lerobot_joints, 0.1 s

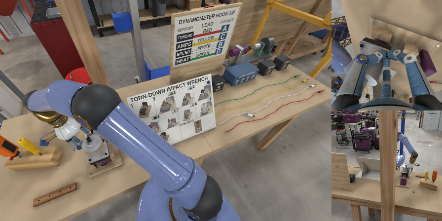R joints -39 45 2 74 -3 78 56, 439 312 123, -20 -21 -96, 95 -27 -15, 5, tips 0 -10 146, 10 5 146, -9 5 147. Torso joints 592. Base. Camera 11 121 732, 59 -25 -77, -39 -92 0
{"j1.pos": -38.8, "j2.pos": 44.5, "j3.pos": 2.3, "j4.pos": 74.2, "j5.pos": -3.0, "j6.pos": 78.1, "j7.pos": 56.2, "grip.pos": 3, "thumb_x.pos": 0.0, "thumb_y.pos": -10.3, "thumb_z.pos": 146.4, "index_x.pos": 9.6, "index_y.pos": 5.2, "index_z.pos": 146.4, "middle_x.pos": -8.7, "middle_y.pos": 4.8, "middle_z.pos": 146.9, "t1.pos": 591.8, "forward.pos": 0.0, "left.pos": 0.0, "turn_left.pos": 0.0}

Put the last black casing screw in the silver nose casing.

{"j1.pos": -38.8, "j2.pos": 44.9, "j3.pos": 2.3, "j4.pos": 73.7, "j5.pos": -3.0, "j6.pos": 78.2, "j7.pos": 56.2, "grip.pos": 0, "thumb_x.pos": 0.0, "thumb_y.pos": -6.8, "thumb_z.pos": 144.9, "index_x.pos": 4.5, "index_y.pos": 1.5, "index_z.pos": 143.5, "middle_x.pos": -3.6, "middle_y.pos": 1.7, "middle_z.pos": 144.4, "t1.pos": 591.8, "forward.pos": 0.0, "left.pos": -0.1, "turn_left.pos": 0.0}
